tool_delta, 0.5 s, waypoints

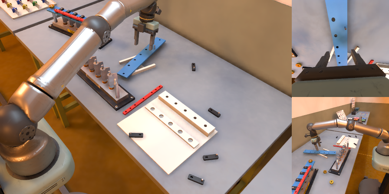R -15 702 1024, -11 98 -17, 84 0 -54, 70. Camera 782, 0 72 70, 100 1 0

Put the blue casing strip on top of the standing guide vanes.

R519502541500524500499
